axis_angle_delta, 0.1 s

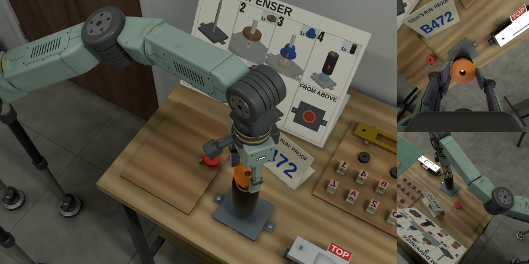R 850 -102 201, 0 0 -100, 50 -87 0, 54. Camera 871 -545 1005, -14 54 -83, 98 19 -4

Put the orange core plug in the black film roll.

position: 0.0 -0.1 -0.3; rotation: -0.97 0.15 -0.19 0.3; gripper: 4.7
